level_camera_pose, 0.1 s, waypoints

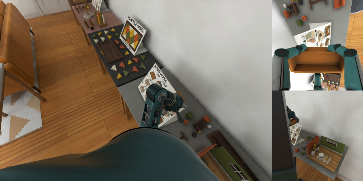R 190 592 291, 18 94 29, -97 11 23, 79, tips 0 -45 152, 36 21 151, -49 28 152. Base. Camera 922, 0 83 55, 100 0 0
R547648323518594529403511523079t500500500i500500500m500500500 B500500500

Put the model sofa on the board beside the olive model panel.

R547648323517594529403511523063t500506499i487493497m528484495 B500500390
